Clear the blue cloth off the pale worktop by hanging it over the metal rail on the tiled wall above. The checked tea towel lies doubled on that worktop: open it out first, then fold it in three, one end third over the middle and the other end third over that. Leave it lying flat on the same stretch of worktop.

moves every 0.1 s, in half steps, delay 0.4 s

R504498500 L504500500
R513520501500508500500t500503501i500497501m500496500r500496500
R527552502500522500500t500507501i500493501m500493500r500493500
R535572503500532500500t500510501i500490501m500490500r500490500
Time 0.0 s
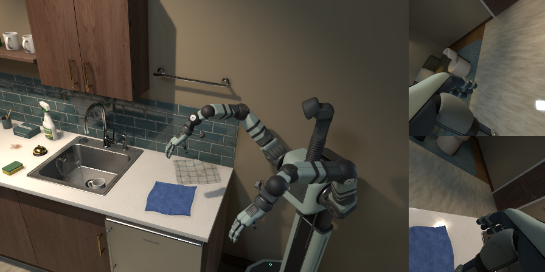C530 R480723578500600501412501453081t513490603i518589604m503590605r489590602e560679622 L545709440501600500588499548081t513510603i518411604m503411605r489410602e635664475

R537578504499534502500t500511500i500489500m500489500r500489500
R538578502499532502500t500511500i500490500m500489500r500489500 L503498499
R538578502500532500500t500511500i500489500m500489500r500489500
R538578502500532500500t500511500i500489500m500488500r500489500
R538578502498532499500t500502500i500500499m500498500r500495500
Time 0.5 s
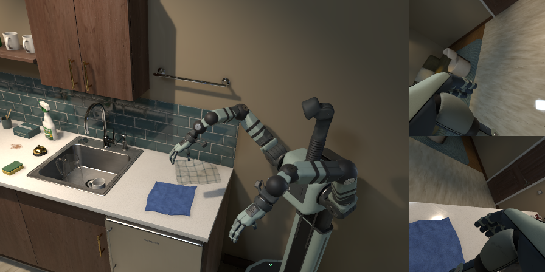C530 R484733578501600501406501466074t513496605i518582606m503583605r490583602e561682628 L545709440501600500588499548081t513510603i518411604m503411605r489410602e635664475

R533578503498534499500t501513499i500495500m500497500r500495500
R529578503500532500500t500500499i500498500m500498500r500499500
R518576503500524500500t500503500i500495500m500495500r500496500e470522473
R508576501t500501500i500498500m500499500
R499576502t501518497i500490499m500496499
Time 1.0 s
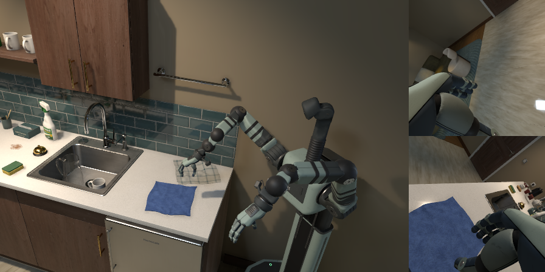C530 R495757579500600500400500499045t513510605i518568605m503568605r490567602e559687631 L545709440501600500588499548081t513510603i518411604m503411605r489410602e635664475

R492574503t500501500i500499500m500498500
R492554503t500505500i500496500m500497500
R499522502t499493501i500503500m500499500
hold
Ri500502500
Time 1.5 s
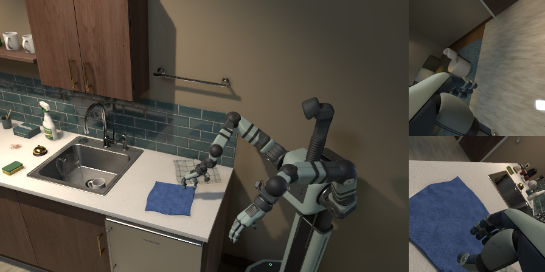C530 R497779580500600500401500513028t513522603i518560605m503564605r490563602e552693625 L545709440501600500588499548081t513510603i518411604m503411605r489410602e635664475

hold
R503498499
hold
R503498497
hold
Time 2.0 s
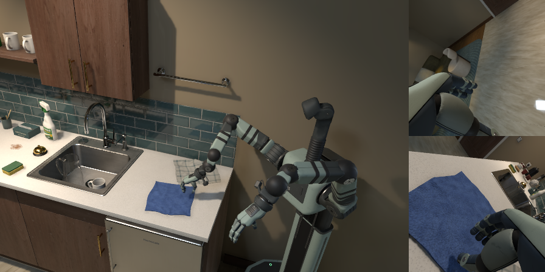C530 R496784580500600500401500513033t513517604i518562605m503562605r490563602e549696624 L545709440501600500588499548081t513510603i518411604m503411605r489410602e635664475

hold
hold
R502516501
R502546501
R502554501
R503542499
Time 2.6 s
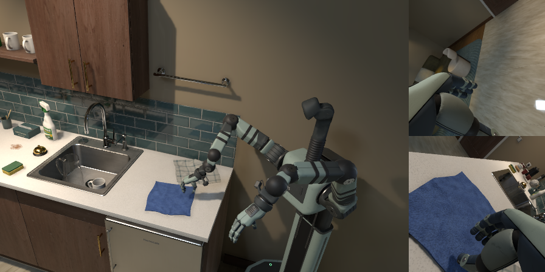C530 R496784580500600500401500513033t513517604i518562605m503562605r490563602e549696624 L545709440501600500588499548081t513510603i518411604m503411605r489410602e635664475

R504526500500500500500
R504518502
R502512501
R504510502
R504508502m500501501
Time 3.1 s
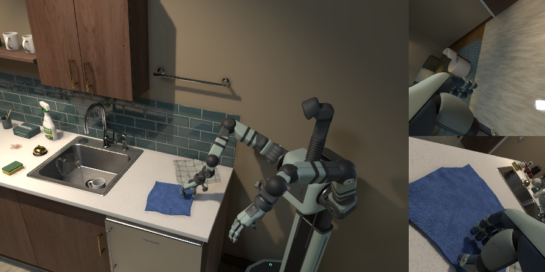C530 R496794580500600500401500513033t513517604i518562605m503562605r490563602e546701621 L544709440501600500588499548081t513510603i518411604m503411605r489410602e635664475

Rt500499501
hold
R504506502
Ri500501501m500502501
Rt501499500
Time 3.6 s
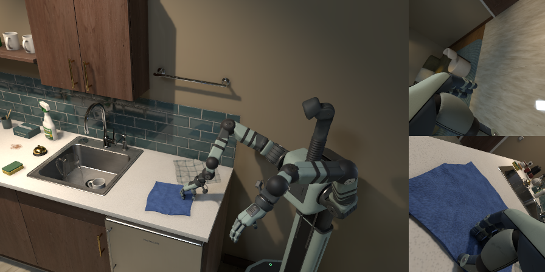C530 R496796580499600500401499513033t512517604i518562605m503562605r490563602e545702621 L545709440501600500588499548081t513510603i518411604m503411605r489410602e635664475

Rt501500500m500501501
Rt500504500i500497500m500497500r500496500
Rt500505500i500494500m500495500r500495500
Ri500494500m500495500r500495500
Rt500506500i500493500m500495500r500495500
Rt501506500i500493500m500495500r500495500
R506508502i500493499m500495500r500495500
Rt501505499i500492499m500495500r500495500
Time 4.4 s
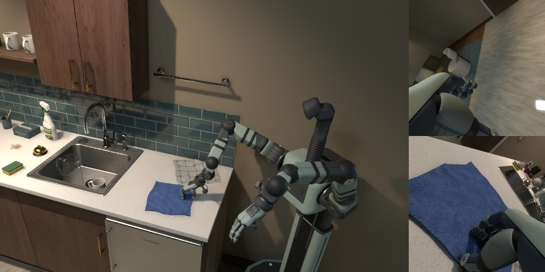C530 R496796580499600500401499513030t512518605i517561606m503560605r490560602e545702621 L545709440501600500588499548081t513510603i518411604m503411605r489410602e635664475

Rt500506499i500492499m500495500r500495500
Rm500495500r500495500
Rt500504500i500494500m500495500r500494500
Rt500503500i500495500m500496500r500494500
Rt500504500i500494499m500496500r500494500
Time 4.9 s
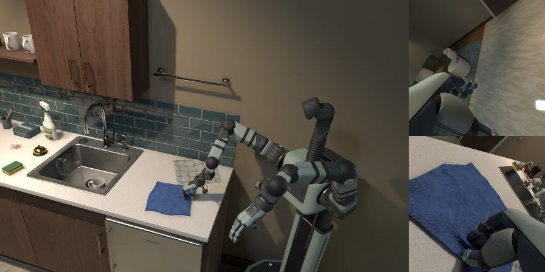C530 R496796580499600500401499513016t512524605i517552606m503553605r490553602e545702621 L545709440501600500588499548081t513510603i518411604m503411605r489410602e635664475

Rt500505500i500497499m500495500r500494500
Rt500505500i500499499r500494500
Rt500501500m500495500r500495499
Rm500494500
Rt501511496i500494498m500497498
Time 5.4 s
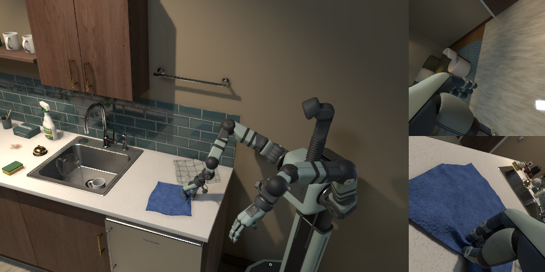C530 R496796580499600500401499513005t512528605i517546606m503546605r490545603e545702621 L545709440501600500588499548081t513510603i518411604m503411605r489410602e635664475

Rt503526489i499486494m501494496
Rt506539478i498479489m501491493
Rt506540476i498478488m501489493
R503496503
R503480503
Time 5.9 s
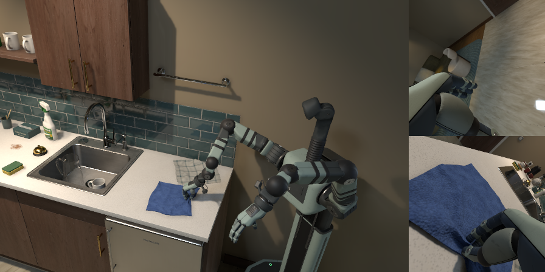C530 R496796580499600500401499513003t512528605i517545605m503542606r489539602e545702621 L545709440501600500588499548081t513510603i518411604m503411605r489410602e635664475

R504468502m500487493
R504460500
R504468500501500498500
hold
hold
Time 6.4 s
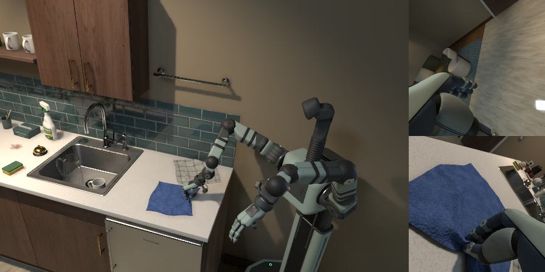C530 R496794580500600500401500513000t513532604i518545605m505545605r489538602e546701621 L544709440501600500588499548081t513510603i518411604m503411605r489410602e635664475

R502498501
hold
hold
hold
hold
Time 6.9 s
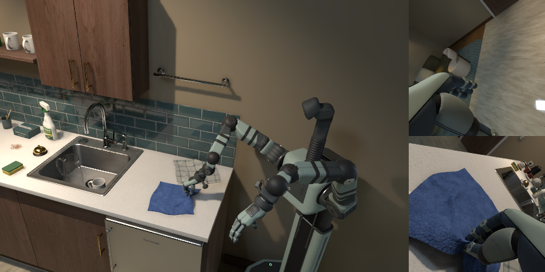C530 R496789580501600500401501513000t513532604i518545605m504545605r489538602e548698622 L545709440501600500588499548081t513510603i518411604m503411605r489410602e635664475

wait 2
R504496502
R504486502e498492499 L504488500e496490498
R503472499e497476497 L504470502e496474498
R503458499e498462495 L504456502e494462500
R504448500e500454496 L504450500e493460501
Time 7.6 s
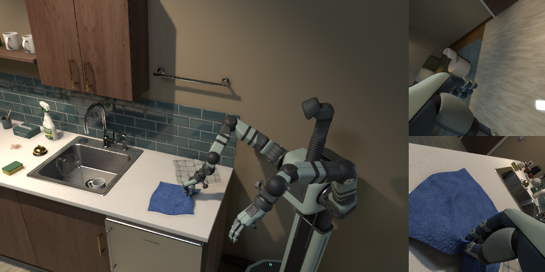C530 R496789580501600500401501513000t513533604i518545605m504545605r489538602e548698622 L545709440501600500588499548081t513510603i518411604m503411605r489410602e635664475

R504448500e502454496 L504450500e493460501
R503452499e500458496 L503454499e494462500
R503462499e496464494 L503464499e494462498
R502478501e494474493 L503480499e498470495
R502492501
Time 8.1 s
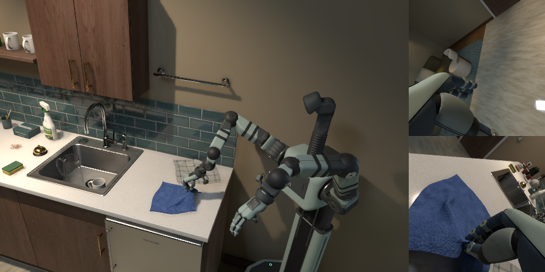C530 R496780581501600500401501513000t513533604i518545605m504545605r489538602e548690623 L545700440501600500588499548081t513510603i518411604m503411605r489410602e635656475

R503498499
hold
hold
hold
R503468510502516505500
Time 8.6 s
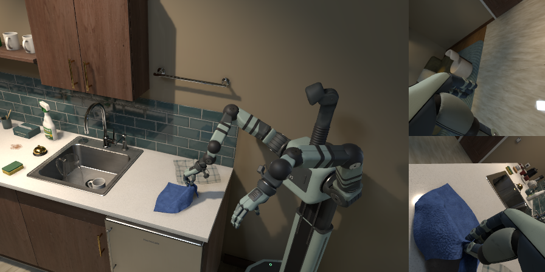C530 R496772581501600500401501513000t513533604i518545605m504545605r489538602e548681623 L545692440501600500588499548081t513510603i518411604m503411605r489410602e635647474

R501440520507530509500
R501432520509534510500
R503432519507534509500
R503432520507536509500e517448447
R500432522509536510500e525438433 L504498502
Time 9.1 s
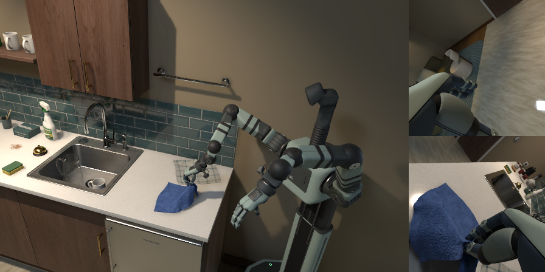C530 R496770581500600501402499518000t512533604i518545605m504545606r489538602e548680622 L544692440501600500588499548081t513510603i518411604m503411605r489410602e635647475

R500432522509534510500e529444430
R500432522509534510500e530452432
R500432522509534510500e531458433
R500434522506534511500e532466431
R500434522506536511500e530474430
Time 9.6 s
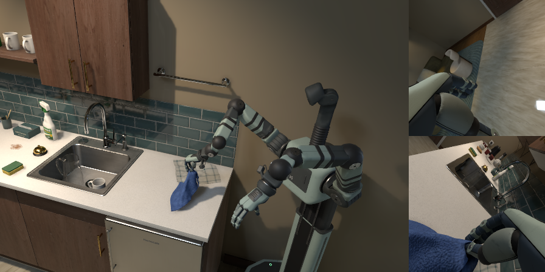C530 R495751588492599510414488549000t512533604i518545605m504545606r489538602e553666610 L545692440501600500588499548081t513510603i518411604m503411605r489410602e635647475

R500432522509536510500e529482430
R499430523509534510500e527488429
R498428525509532510500e526494431
R500424526511530509500e525500428
R501418529514526508500e525508428
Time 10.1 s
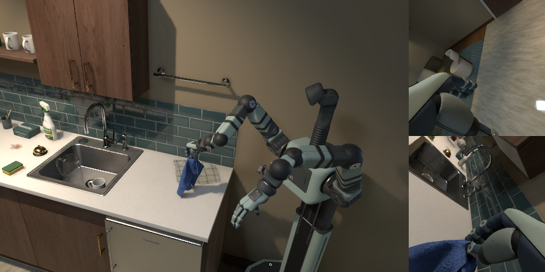C530 R494733594487597520436476573000t511533604i518544605m504546606r489538602e562655592 L545692440501600500588499548081t513510603i518411604m503411605r489410602e635647475

R501412530517520507500e520512439
R501408530521514506500e515514446
R502404533523512507500e510516454
R501400535523510507500
R502398538522510505500
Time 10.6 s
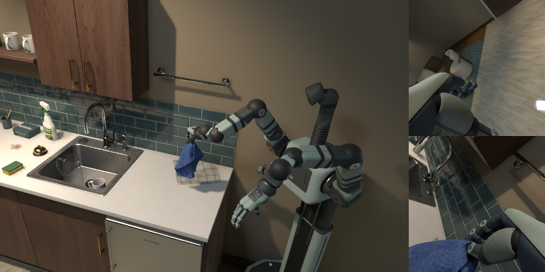C530 R494712601486593534463463585000t510533604i518544605m504546606r489539602e571653574 L545692440501600500588499548081t513510603i518411604m503411605r489410602e635647475

R502400538522512505500
R500400537523512507500
R502400538523512507500e470536484
R502400538524512505500e463540491
R502398538524512505500
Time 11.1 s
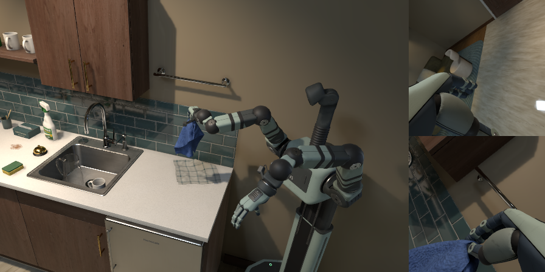C530 R494684611486583554475445580000t510534604i518544605m504547606r489539602e573656564 L545692440501600500588499548081t513510603i518411604m503411605r489410602e635647475

R503400540523512507500
R505402541523510507500
R507400542526510506500
R509400541531510504500m500484491
R512404539533508503500
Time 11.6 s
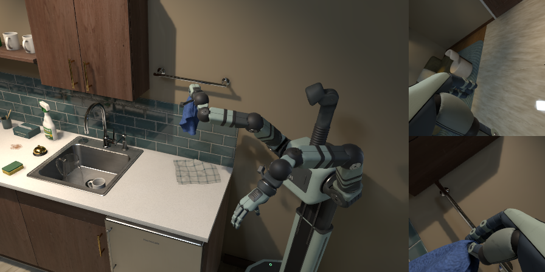C530 R493656621489569571488428568000t510534603i518544605m504547607r489539602e564664562 L545692440501600500588499548081t513510603i518411604m503411605r489410602e635647475

R516404541535506503500r500499500
R518404542538506502500t508535478
R519406542538508502500m499483491
R519406544538506502500
R516408545538506502500
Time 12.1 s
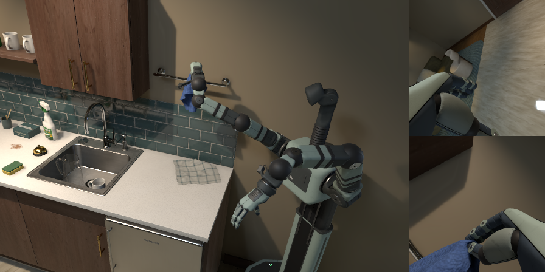C530 R494628632494548587496412548000t510535603i518545605m505548607r489539602e553670574 L544692440501600500588499548081t513510603i518411604m503411605r489410602e635647475

R518418551535506503500
R520434558532506502500
R525454571519502501500
R530476581506500500500i497477487
R534488587e508492527
